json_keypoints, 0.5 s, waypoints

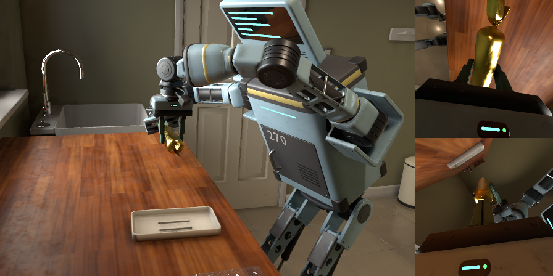R 481 -172 149, 28 96 0, -93 27 25, 2. L 508 -77 151, 0 0 -100, 96 -28 1, 45. Camera 1014 936 495, -51 -81 -29, -85 52 4
{"right": {"points": [447.6, -287.8, 148.6, 490.9, -175.4, 146.4, 470.4, -169.6, 151.8]}, "left": {"points": [507.4, -76.1, 270.9, 539.0, -85.8, 151.1, 476.6, -67.5, 150.8]}}

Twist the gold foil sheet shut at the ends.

{"right": {"points": [446.8, -287.0, 148.7, 488.9, -174.2, 142.1, 470.9, -169.1, 155.6]}, "left": {"points": [507.1, -76.2, 272.4, 536.4, -85.2, 152.5, 478.7, -68.2, 152.2]}}
